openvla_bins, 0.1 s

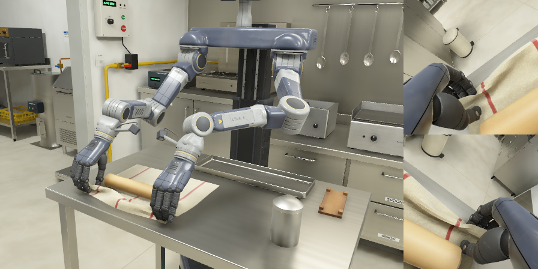R -319 151 1001, -3 96 27, -53 21 -82, 20, tips 16 38 124, 21 74 125, 4 73 125, -12 74 122, -28 75 109. L -91 197 865, -4 96 28, 53 -22 82, 18, tips 16 -37 124, 21 -71 126, 4 -68 125, -12 -70 122, -30 -90 109. Base. Camera 448, 3 -96 -28

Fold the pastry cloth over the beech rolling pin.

128 128 128 128 128 128 58 128 128 128 128 128 128 128 128 128 128 128 128 128 128 128 128 128 128 128 128 128 18 128 128 128 128 132 127 128 131 127 128 130 127 128 133 129 128 128 128
